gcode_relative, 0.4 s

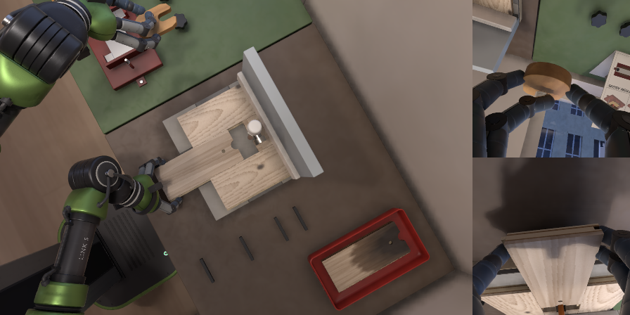R 429 76 862, 35 1 -94, 5 100 3, 89, tips 0 -52 145, 12 54 147, -12 54 146. L 595 342 1106, 64 -4 -77, -11 98 -14, 26, tips 0 24 145, 12 -35 146, -12 -3 139. Base. Camera 586 7 1708, 3 4 -100, 85 -52 1

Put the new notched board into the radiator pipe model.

T1 G91 G1 X28.2 Y-1.2 Z-0.1 A0.0 B0.0 C0.0 S73.8
T2 G91 G1 X0.0 Y0.0 Z0.0 A0.0 B0.0 C0.0 S11.0
